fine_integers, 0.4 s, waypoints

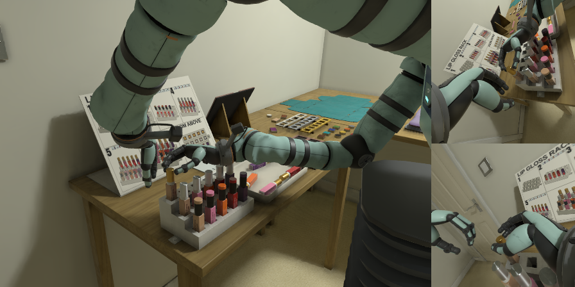R 569 105 154, 28 93 -22, 96 -28 3, 24, tips 13 21 104, 18 58 106, 3 58 105. L 567 195 173, 0 0 -100, -46 89 0, 21, tips 13 -22 104, 18 -56 105, 4 -56 105. Base. Camera 224 652 466, 37 -85 -37, -92 -40 0
56859,10492,15363,-15937,-12200,-13084,2447,1270,2090,10447,1816,5839,10554,307,5757,10483,56662,19462,17313,7365,-30514,-2,2130,1275,-2232,10428,1815,-5637,10514,373,-5606,10542,0,0,0

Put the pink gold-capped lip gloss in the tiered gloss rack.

56018,8446,17347,-16162,-12325,-12887,2462,1286,2077,10446,1813,5847,10552,310,5765,10480,56658,19443,17323,7366,-30516,-19,2163,1295,-2272,10454,1814,-5655,10518,376,-5645,10559,0,4,0
